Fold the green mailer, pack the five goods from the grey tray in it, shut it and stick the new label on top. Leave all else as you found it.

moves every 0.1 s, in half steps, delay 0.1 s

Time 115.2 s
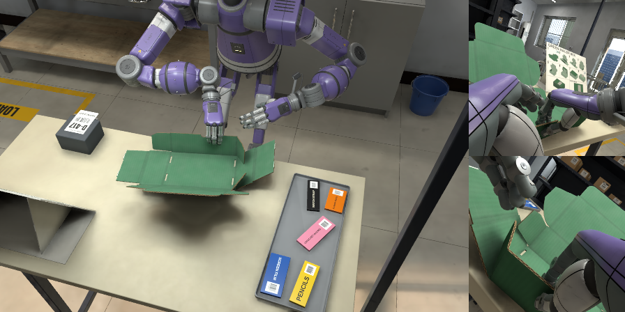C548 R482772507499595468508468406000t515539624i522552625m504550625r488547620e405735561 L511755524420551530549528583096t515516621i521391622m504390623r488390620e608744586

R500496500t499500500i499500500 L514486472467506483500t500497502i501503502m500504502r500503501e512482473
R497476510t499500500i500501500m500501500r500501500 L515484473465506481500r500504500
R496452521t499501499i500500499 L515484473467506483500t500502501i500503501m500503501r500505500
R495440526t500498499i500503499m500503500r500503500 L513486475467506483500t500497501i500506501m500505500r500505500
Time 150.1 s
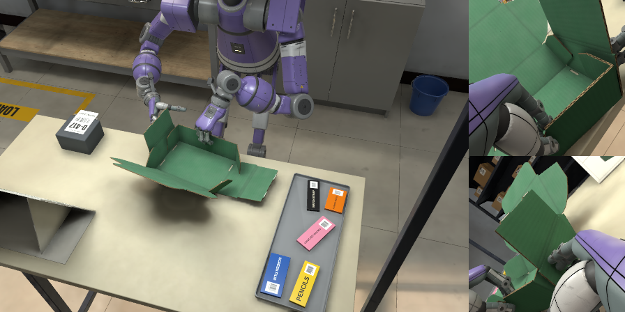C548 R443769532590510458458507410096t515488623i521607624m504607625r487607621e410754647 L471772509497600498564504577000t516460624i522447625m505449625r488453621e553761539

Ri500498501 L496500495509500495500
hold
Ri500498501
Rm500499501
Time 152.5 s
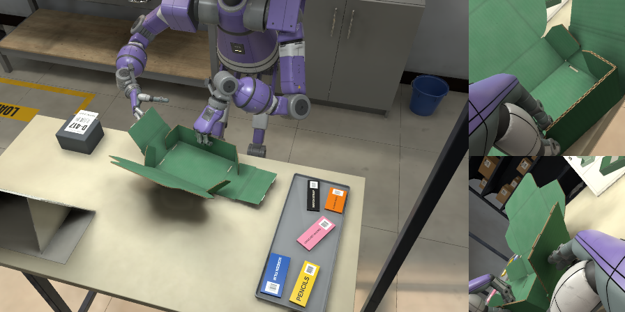C548 R428762537593514466465507407096t515487623i521607624m504607625r487607621e403746648 L471772509500600504564497577001t516463624i522445626m504448625r488452621e550760537

Ri500499501 Lt500502500i500497500m500497500r500496500
Lt499508500i500492500m500490500r500487500
Lt499513500i499487500m500485501r500482501
Lt499516500i499484500m500487500r500481500
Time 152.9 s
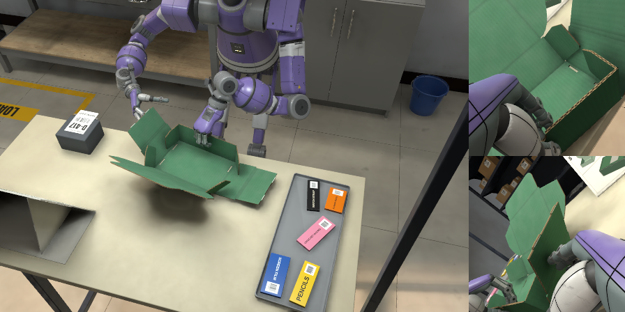C548 R428762536593514466465507407096t515487623i521605624m504607625r487607621e403746648 L471772509500600504564497577012t515468624i522439625m504441625r487443621e550760537

Lt500510500i499489500m500488500
Lr500493500
hold
Lr500498500
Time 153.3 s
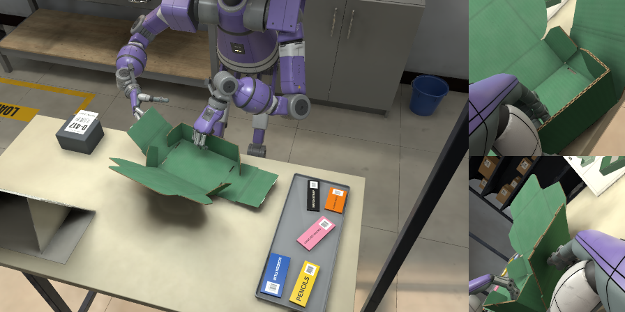C548 R428762537593514466465507407096t515488623i521604625m504607625r487607621e403746648 L471772509500600504564497577038t515480624i521426626m504427625r487427622e550760537

hold
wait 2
L500466500
L503434498
L510422490500498500500e481468462
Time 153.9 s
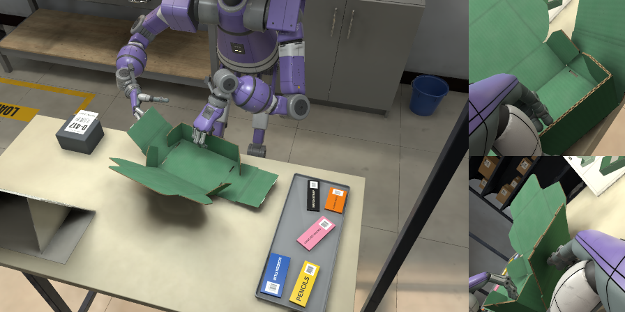C548 R428762536593514466465507407096t515488623i521604625m504607625r487607621e403746648 L471767509500600504564497577039t515480624i521426626m504426625r487425621e550760536

L518432478503492500500t500501500i500499500m500499500r500499500
L524456459506482501500
L523480444510472503500t500502500i500499500m500499500r500499500
L522492437510466503500r500499500
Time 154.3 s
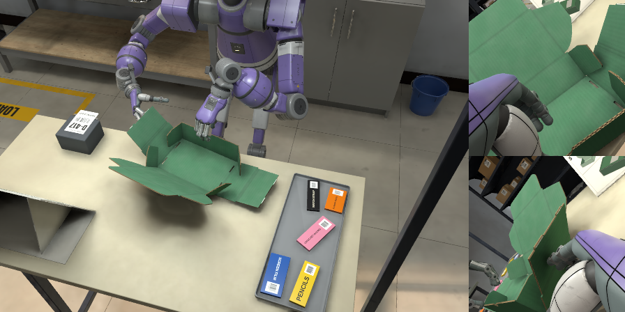C548 R428762537593514466465507407096t515488623i521604625m504607625r487607621e403746648 L475756503499600507557495582041t515481624i521425626m504425625r487425621e546754529

L521496438510464503500i500499500m500499500r500499500
L519498440510464503500r500499500
L517498441510466503500t500501500i500498500m500498500r500499500
L519496440510466503500i500499500m500499500r500499500
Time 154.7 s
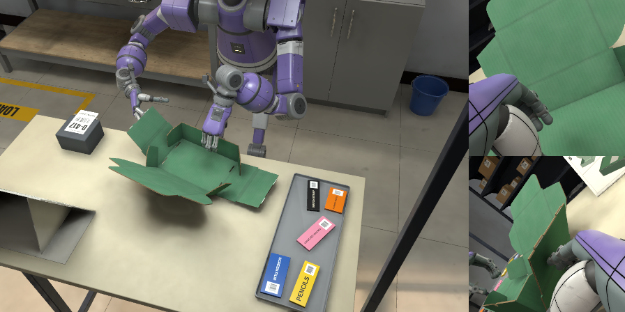C548 R428762537593514466465507407096t515488623i521604625m504607625r487607621e403746648 L478755490494599514535489593043t515482624i521424626m504424625r487424621e545752527

L521496438510464503500t500502500i500499500m500499500r500498500
L521494436510464503500i500499500
L524494433510464503500m500499500
L526492432508464504500i500499500m500499500
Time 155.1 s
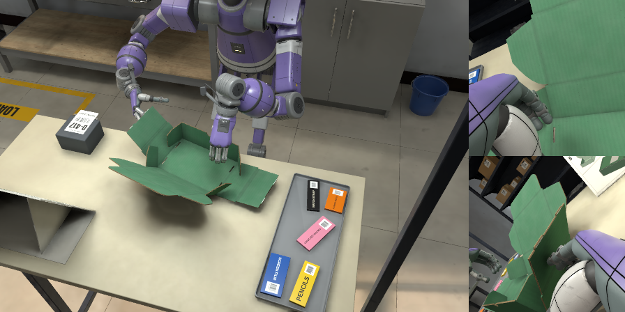C548 R428762537593514466465507407096t515488623i521604625m504607625r487607621e403746648 L482754477488597519511482598046t515484624i521423626m504423625r487422621e542748524

L526492432508464504500t500502500i500498500m500498500r500499500
L522496437510466503500i500499500
L519502442510466503500i500499500r500498500e496468478
L516512449510464503500i500499500r500499500e498474481
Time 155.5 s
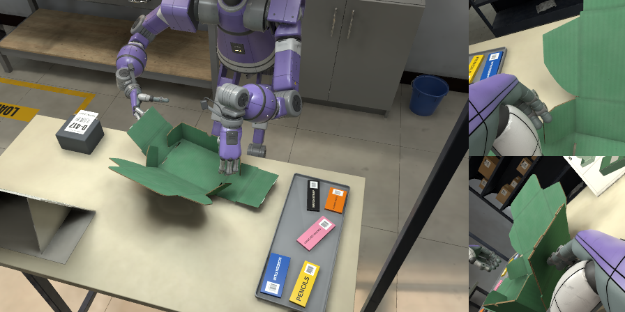C548 R428762537593514466465507407096t515488623i521604625m504607625r487607621e403746648 L487753464480595523487475596049t515485624i521421626m504421625r487421621e540743520

L511520456508464504500t500501500m500499500r500499500e499478486
L506528465511466504500i500499500r500499500e497480490
L504528472510468503500e497480490
L502522483507478502500e498490494
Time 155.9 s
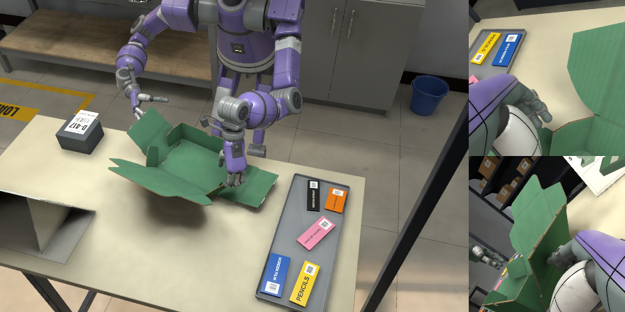C548 R428762537593514466465507407096t515488623i521604625m504607625r487607621e403746648 L489757456472593524465467587051t514486624i521420626m504420625r487420621e539737517

hold
hold
hold
L490516490508508497500t501499500i500501500m500501500r500501500e493480491
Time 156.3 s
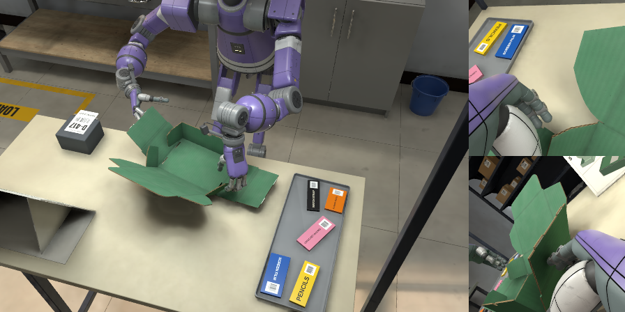C548 R428762537593514466465507407096t515488623i521604625m504607625r487607621e403746648 L489759454470592524459465584051t514486624i521420626m504420625r487419621e539736516

L482532481515514493500t501497500i500503500m500503500r500503500e482462481
L481538485515514493500t501496500m500501500e481460482
L485538494511510494500t501488498i500506499m500503499r500506500e485474491
L488536504505506496500t500496500i500504500m500504500r500504500e493496501
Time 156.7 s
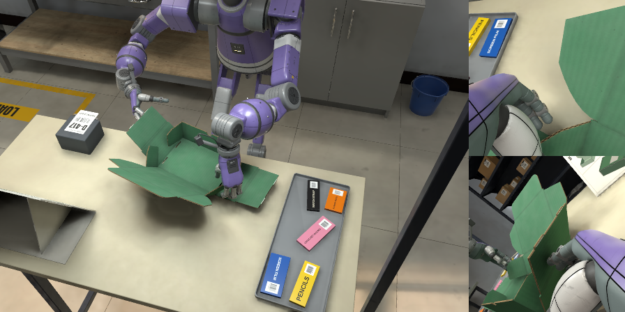C548 R428762536593514466465507407096t515488623i521604625m504607625r487607621e403746648 L486766452476591535465458584043t516481624i521424625m504422625r487423621e535729513

L490538510t499498500i500503500m500504500r500504500
L493526511i500500501m500499500
Lt500489498i500506499m500502499
L500502500t500500501i500501500m500502500
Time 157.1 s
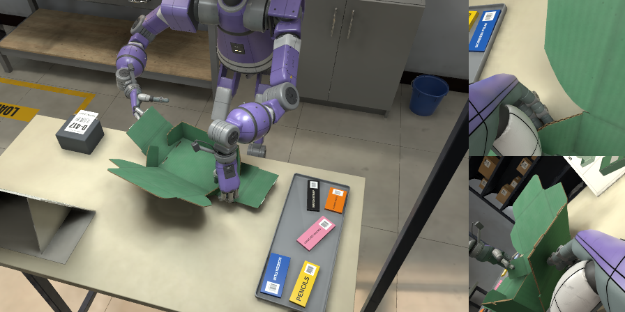C548 R428762536593514466465507407096t515488623i521604625m504607625r487607621e403746648 L484771454477591536466458584035t515477624i521428626m504425625r487427621e535731514

Lt501496499i500504499
Lt500506501i500498500m500501501
Lt500499500i500502500m500502500r500502500
Lt500498501i500503501m500505501r500505500
Lm500505500
Lt500496500i500505500m500505500r500505500
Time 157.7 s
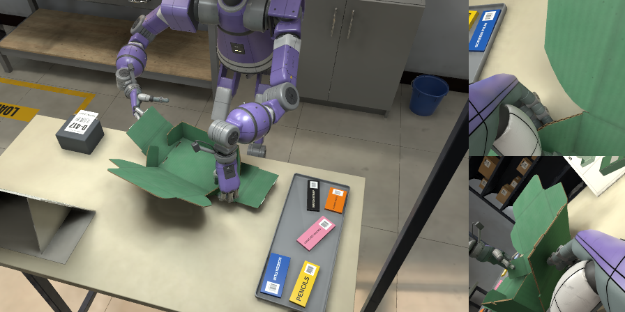C548 R428762537593514466465507407096t515488623i521604625m504607625r487607621e403746648 L484771453477591536466458584028t515474624i521432626m504430626r487430621e535731514

Lt500495500i500506500m500506500r500505500
Li500506500m500505500r500505500
Lt500496500i500506500m500505500r500505500
Lt500496500i500506500m500506500r500505500
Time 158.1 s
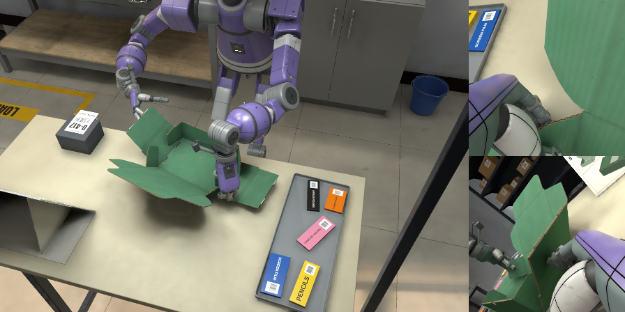C548 R428762537593514466465507407096t515488623i521604625m504607625r487607621e403746648 L484771453477591536466458584017t516469625i521438626m504437626r487436621e535731514

Lt499496500i500506500m500505500r500505500
Lt499495500i500506500m500506500r500505500
Lt500495500i500507500m500506500r500505500
Lt500495500m500506500r500505500
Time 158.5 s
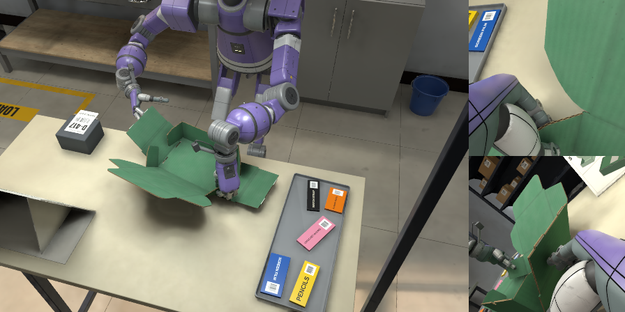C548 R428762536593514466465507407096t515488623i521604625m504607625r487607621e403746648 L484771453477591536466458584007t515465625i521444626m504443626r487442621e535731514

Li500503499m500505500r500505500
Lt501488495i499509496m500502498r500508500
Lt503476489i498516493m500505496
Lt504468483i498521490m501507495
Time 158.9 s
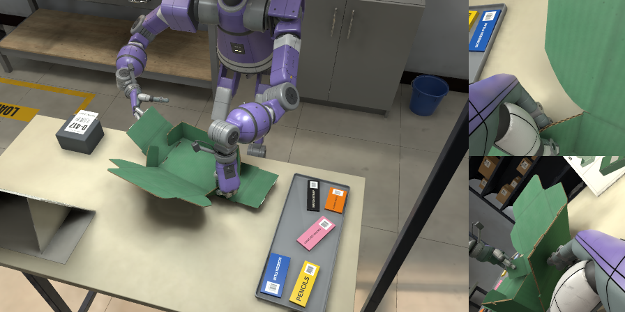C548 R428762536593514466465507407096t515488623i521604625m504607625r487607621e403746648 L484771453477591536465458584000t515462625i521447626m504448626r487448622e535731514

Li499521490r501506497
Lt504470485i500522490m501508496
L501498502498500501500
L505498506491500507500i499523489
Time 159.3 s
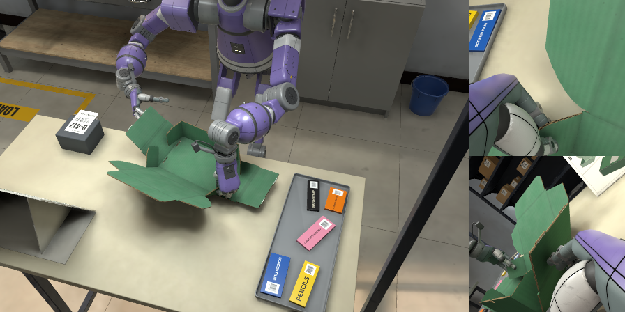C548 R428762536593514466465507407096t515488623i521604625m504607625r487607621e403746648 L484771453477591536466458584000t515460624i520447626m505449624r487452621e535731514

L510498513480500513500m500506497r501503499
L513500517474500515500
Ri501503499 L511500517474500515500
L511502517475500517500
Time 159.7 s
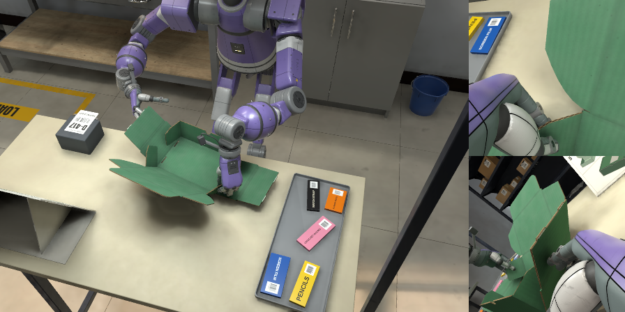C548 R428762536593514466465507407096t515488623i521604625m504607625r487607621e403746648 L486771455471592525468466589000t516460624i521447626m505449624r487453621e543739517

L511504517475500517500
L511504517475500517500
L511506517475500517500
L511506517475500517500
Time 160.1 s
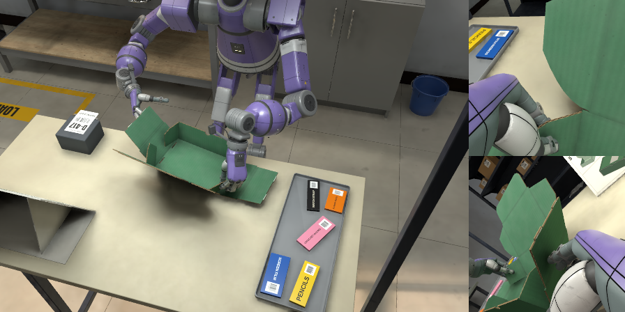C548 R428762536593514466465507407096t515487623i521607624m504607625r487607621e403746648 L487771458460592507471480594000t516460624i521447626m505449624r487453621e554748524

L511506517473500518500e550528542
L511508517472500516500
Ri500499500 L508508514475500514500
L505506509485500509500
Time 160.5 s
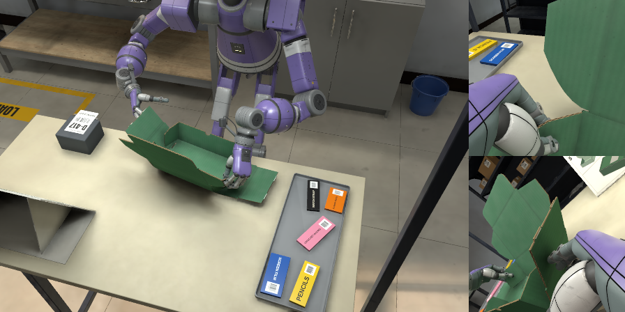C548 R428762537593514466465507407096t515487623i521607624m504607625r487607621e403746648 L489772461449585488473497596000t516460624i521447626m505449624r487453621e566755535

hold
hold
Lt502470485r501504498
hold
R496504501498500501500 L500502503497500502500
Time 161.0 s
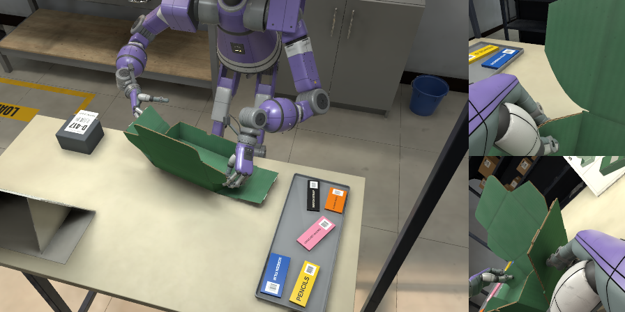C548 R428762537593514466465507407096t515487623i521602626m504607625r487607621e403746648 L490773462446583485473500596000t516460624i521447626m505449624r487453621e567756537

R490512503498504501500 L501504504494500505500
R484516505497506500500 L502506506489500506500t501470485m500505498
R482518506496506498500 L503506508488500507500
R481512502496504498500 L505506506486500508500
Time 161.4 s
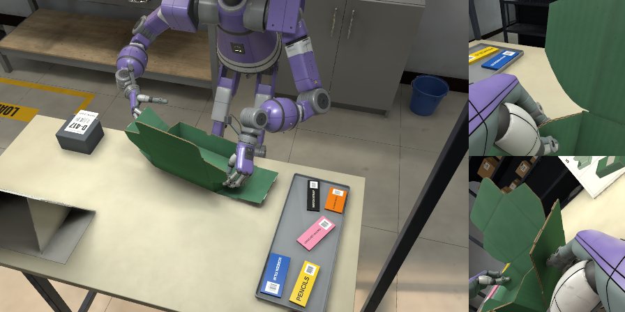C548 R426764537592513463462505408096t515487623i521601626m504607625r487607621e406749649 L490773462444580480473505596000t516460624i521447626m505449624r487453621e569758540

R478504494494504499500 L505506506486500508500
R475498491493502501500 L503506508488500507500
R475496491493502501500 L503506508488500507500
R481496492 L502504506489500506500
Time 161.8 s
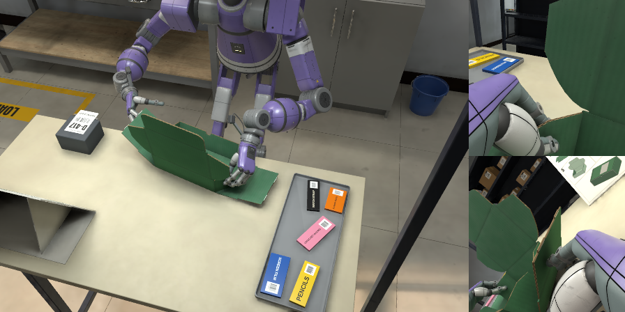C548 R422765536591511461460502408096t515487623i521601626m504607625r487607621e408751648 L490774463440576474473511596000t516460624i521447626m505450624r487453621e571760544

R492496496497500500500 L501504504
R497498500498500501500
hold
hold
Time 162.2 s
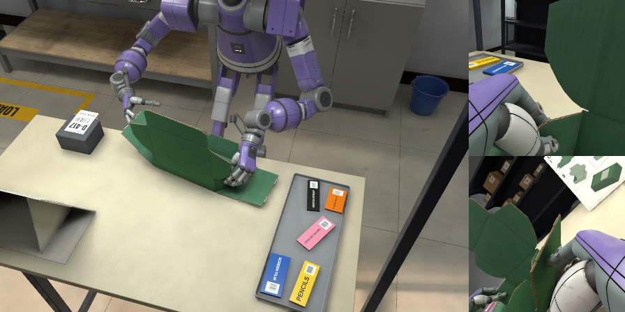C548 R419765535591510460460500408096t515487623i521601626m504607625r487607621e408752647 L491774464438573471472515595000t516460624i521447626m505450624r487453621e572761547

R502504493488502504500
R505508486476504506500
R507508482471506508500
R507508482471506508500
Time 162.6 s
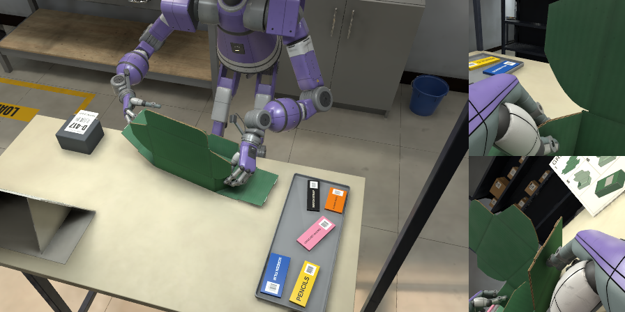C548 R420765534590509458459491409096t515487623i521601626m504607625r487607621e412756645 L491774464439573471472515595000t516460624i521447626m505450624r487454621e572761547

R505508484471506508500e544540469
R506508485471506508500e541536468
R506508485471506508500e540534464 Lt500471485i498524488m500504498
R506508485471506508500e539530459
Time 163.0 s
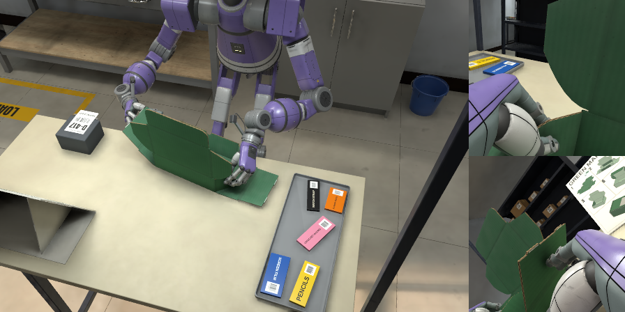C548 R421767531588505453456470415096t515487623i521601626m504607625r487607621e421765638 L491774464438573471472515595000t516460624i521447626m505450624r487454621e572761547

R505508484469506509500i500505498
R507508482472506509500t500501500i500504499r500499500
R508504478476508508500m500499500
R513496475485512509500t500502501i500501500m500497500r500497500 L500500500
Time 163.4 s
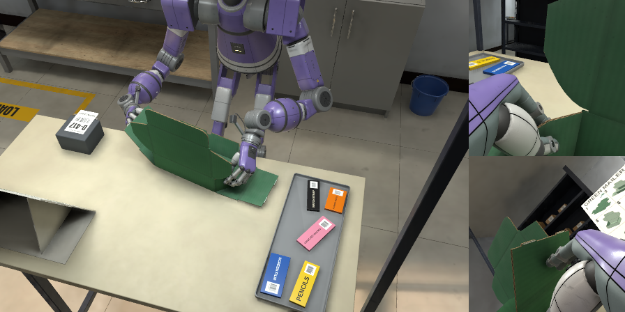C548 R422768527585499448455449427096t515488623i521603625m504607625r487606621e431772628 L491774464439573471472515595000t516460624i521447626m505450624r487454621e572761547

R517488467493514511500t500502501
R519482462499518511500t500504501i500497501r500497500
R521480461500518510500t500506501i501500500r500497500
R524480466501516512500t500511503i500497501m500498501r500498500
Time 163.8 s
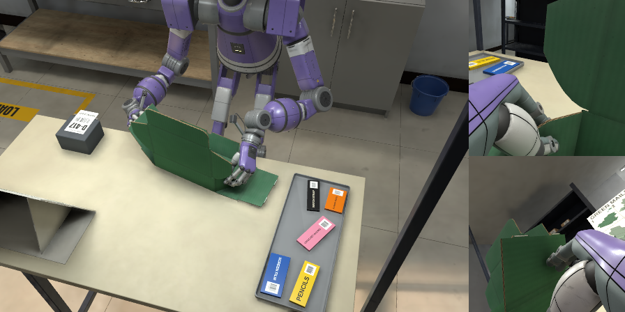C548 R425766520580501440452442434096t515490624i521602625m504604625r487604621e435773625 L491774464439573471472515595000t516460624i521447626m505450624r487454621e572761547

R524480472503510520500t500517503i500493502m500496501
R521484481505502526500t500520502i499491502m500494500
R522486486505496529500m500496500
R522488486506494531500t500503500i500497501
